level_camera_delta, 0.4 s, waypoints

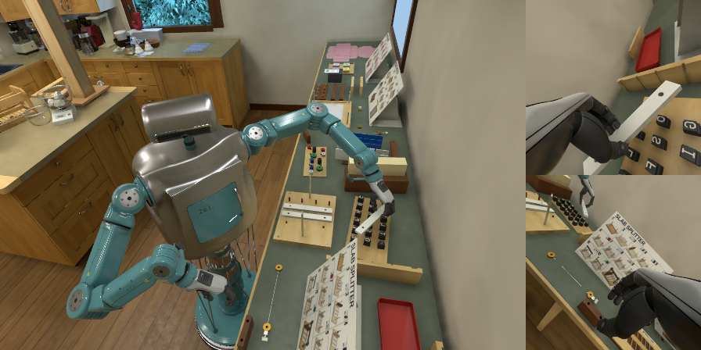R -206 829 457, 0 100 0, 99 0 -14, 38, tips 15 20 125, 21 73 126, 4 74 125. L 380 907 825, 3 100 -4, -58 5 81, 22, tips 15 -23 124, 21 -61 125, 5 -60 125. Base. Camera 1893, -6 63 77, 100 9 0

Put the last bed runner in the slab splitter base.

R514512493500502500501t500500500i500500500m500500500 L454496514500534500485t504471491i499518493m500511495 B500500500
